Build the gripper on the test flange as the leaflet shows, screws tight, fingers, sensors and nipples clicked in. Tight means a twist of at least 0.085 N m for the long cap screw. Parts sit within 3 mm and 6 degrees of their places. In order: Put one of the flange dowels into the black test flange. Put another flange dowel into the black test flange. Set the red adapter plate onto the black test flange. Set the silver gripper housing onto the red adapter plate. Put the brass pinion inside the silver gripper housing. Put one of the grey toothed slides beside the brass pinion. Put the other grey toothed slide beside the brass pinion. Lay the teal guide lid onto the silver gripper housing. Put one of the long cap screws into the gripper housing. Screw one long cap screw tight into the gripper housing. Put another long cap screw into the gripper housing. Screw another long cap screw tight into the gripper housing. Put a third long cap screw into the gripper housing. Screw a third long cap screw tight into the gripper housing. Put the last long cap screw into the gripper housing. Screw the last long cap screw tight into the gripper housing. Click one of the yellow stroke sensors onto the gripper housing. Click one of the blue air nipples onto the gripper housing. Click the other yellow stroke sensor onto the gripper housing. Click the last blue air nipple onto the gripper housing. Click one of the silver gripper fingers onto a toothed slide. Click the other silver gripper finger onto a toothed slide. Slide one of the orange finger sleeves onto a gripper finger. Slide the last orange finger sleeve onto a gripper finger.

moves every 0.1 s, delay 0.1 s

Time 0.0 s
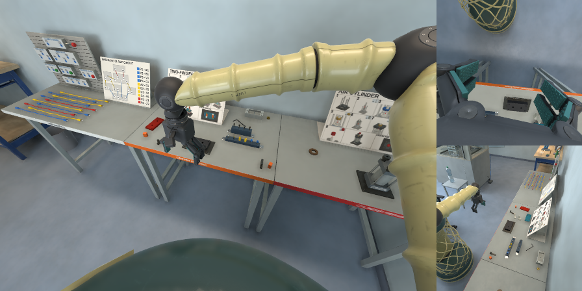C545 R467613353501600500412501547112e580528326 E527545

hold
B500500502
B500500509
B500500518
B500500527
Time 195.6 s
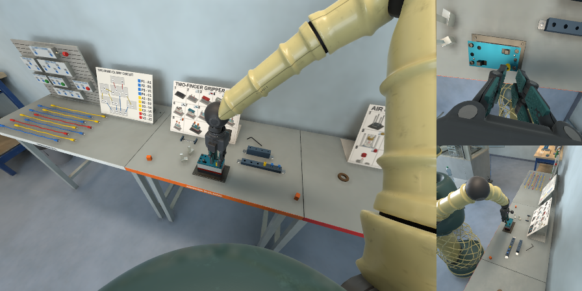C545 R500639371500600501589500455021e584498341 E494545

R552503505500496500500
R555506505500496499500
R555509505500496499500
R554512505500496499500
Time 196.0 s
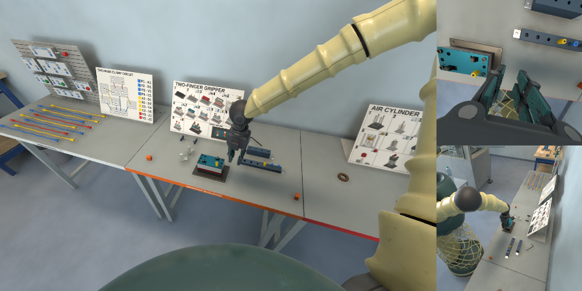C545 R523641372500600500592500460026e605502333 E494545

R553514505500497499500
R552516505500497499505
R550518505500496499503
R548520505500496499500
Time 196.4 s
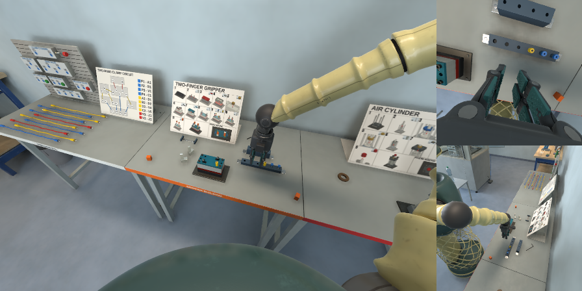C545 R546647374500600500594500465030e622509326 E494545

R540517504500497499500
R527512502
R514506501500499500500
R504502501
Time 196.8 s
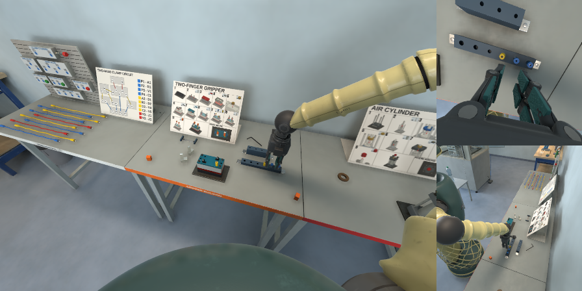C545 R560654375500600500595500469029e630513322 E494545

hold
R499500500
hold
R500501500500500499503
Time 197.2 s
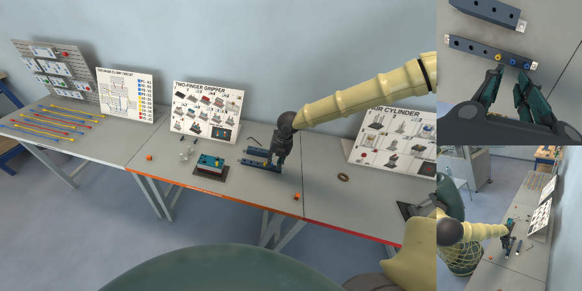C545 R562654375500600500595500469029e631514322 E494545

R500505502
R499510505500500500494
R500515506
R501517505501500500490
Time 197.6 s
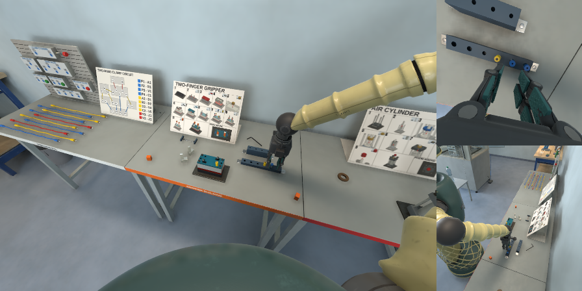C545 R562658377500600500595500469026e629516325 E494545

R501516503
R499511501
R499507500500500499500
R500503500
